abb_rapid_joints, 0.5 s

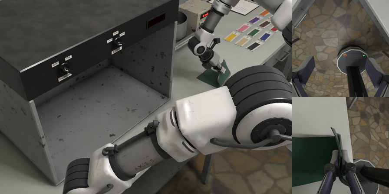R joints 119 77 98 -90 -70 -34, 165 -636 923, -66 -15 -74, -61 69 40, 3. L joints 120 0 68 0 -52 0, 680 247 1120, 0 0 -100, 0 -100 0, 96. Torso joints 838. Camera 595 554 1800, -4 -75 -66, -100 5 1
T_ROB_R: MoveAbsJ [118.7,77.3,98.4,-89.7,-70.3,-33.7], vmax, fine, tool0;
T_ROB_R: g_MoveTo 3.3;
T_ROB_L: MoveAbsJ [119.7,0.1,67.9,0.0,-51.7,-0.1], vmax, fine, tool0;
T_ROB_L: g_MoveTo 96.0;
Set_torso [838.5];

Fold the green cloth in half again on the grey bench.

T_ROB_R: MoveAbsJ [111.8,71.8,87.0,-72.4,-62.3,-54.8], vmax, fine, tool0;
T_ROB_R: g_MoveTo 0.0;
T_ROB_L: MoveAbsJ [119.9,0.2,68.2,0.0,-51.5,-0.1], vmax, fine, tool0;
